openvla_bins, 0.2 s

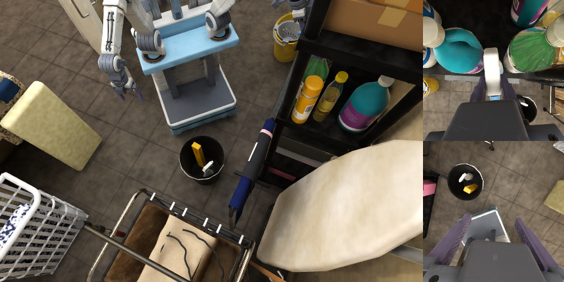R -357 -190 1233, 8 40 91, -99 -9 12, 80. L 355 -393 1014, 44 47 77, -30 88 -36, 24. Camera 2014, -8 -40 -91

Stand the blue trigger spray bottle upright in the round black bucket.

128 128 128 128 128 128 255 120 123 126 128 130 132 0
